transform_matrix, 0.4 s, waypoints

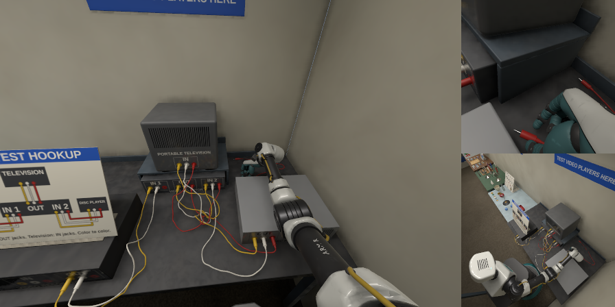R 629 -337 36, -16 32 -94, 97 24 -8, 8, tips 15 30 124, 16 63 125, 6 44 75, -10 40 66, -22 39 60. Base. Head -21 32. Camera 106 -37 629, 75 -31 -58, -36 -93 2
matrix: -0.196 0.968 -0.156 0.629 0.919 0.237 0.316 -0.337 0.343 -0.082 -0.936 0.036; gripper: 0.008; thumb: 0.015 0.030 0.124; index: 0.016 0.063 0.125; middle: 0.006 0.044 0.075; ring: -0.010 0.040 0.066; little: -0.022 0.039 0.060
base: 0.000 0.000 0.000
head: -0.374 0.565

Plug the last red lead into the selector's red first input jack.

matrix: -0.198 0.969 -0.150 0.629 0.919 0.237 0.314 -0.335 0.340 -0.076 -0.937 0.013; gripper: 0.007; thumb: 0.015 0.031 0.125; index: 0.016 0.062 0.125; middle: 0.006 0.044 0.074; little: -0.021 0.039 0.060
